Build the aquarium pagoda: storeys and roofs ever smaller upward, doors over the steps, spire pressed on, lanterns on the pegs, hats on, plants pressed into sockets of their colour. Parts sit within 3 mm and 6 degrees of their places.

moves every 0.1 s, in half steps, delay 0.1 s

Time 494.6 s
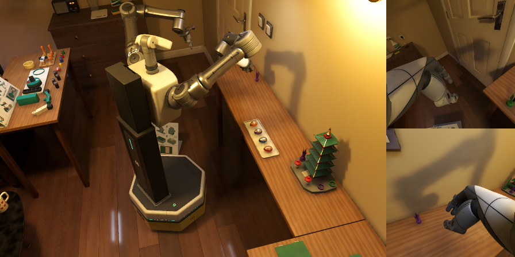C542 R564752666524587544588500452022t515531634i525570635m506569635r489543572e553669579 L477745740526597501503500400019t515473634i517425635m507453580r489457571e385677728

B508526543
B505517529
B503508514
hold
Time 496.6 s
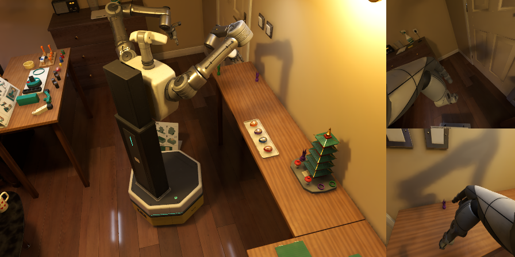C542 R550752691519587546593500462073t509490633i516612634m507546583r489543572e548669609 L455745755526597504515500401019t515473634i517425635m507453580r489457571e361677733

R497506503500492500500t501505501i500492501m500501498
R492514508500482500500t501508501i500490501
R488522512500474500500t501510500i500490500
R487528516502470501500t502510500i500490500
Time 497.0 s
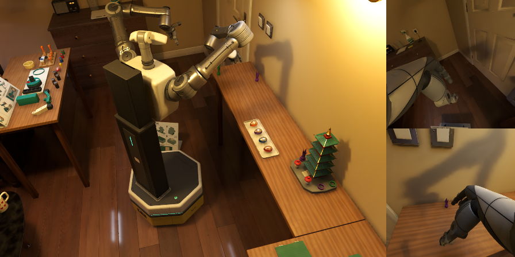C542 R549754692515587547596500470061t510497634i516602636m507547580r489543572e548670609 L455745755526597504515500401019t515473634i517425635m507453580r489457571e361677733

R488530519502466501500t501509500i500490500
R485532520500464500500t501509500i500490500
R485530520502464501500t502510500i500490500
R485532520502462501500t502510500i500489500
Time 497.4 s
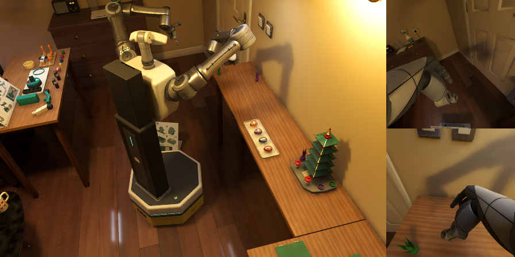C542 R545761697502587549600500496042t512509634i516588636m507547580r489543572e551674608 L455745755526597504515500401019t515473634i517425635m507453580r489457571e361677733

R485532520502462501500t502510500i500495500
R485532520502464501500t501509500i500495500e512522498
R486532522503464499500t500505499i501491498m500500499r500500499
R486532522503462499500t499496500i500498500m500500501r500501500
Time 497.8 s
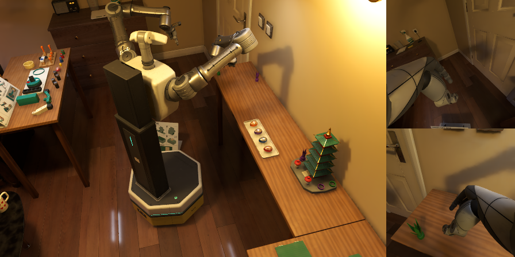C542 R542769702489587548597500523026t514521634i516580636m507547580r489543572e554678607 L455745755526597504515500401019t515473634i517425635m507453580r489457571e361677733

R486532522502462501500t500498500m500500501
R487532521502464501500t500502501
R485532520502466501500t501515498i501486497m500500498r500500498
R484530522500468500500t501503500i500500499m500500499r500499500
